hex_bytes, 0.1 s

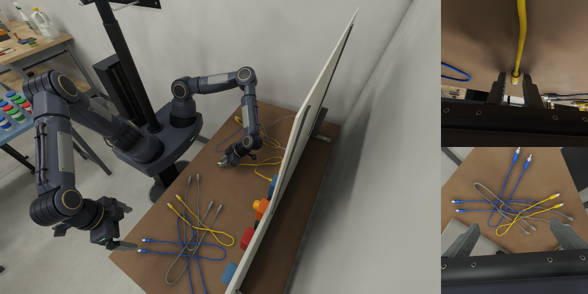R -311 593 207, 27 96 12, -40 0 92, 110. L -40 834 613, -63 77 10, -15 0 -99, 25. Base. Camera 1652, -5 76 65, 100 6 0

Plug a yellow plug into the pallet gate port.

800800800800800800000800800800800800800FEE800800800
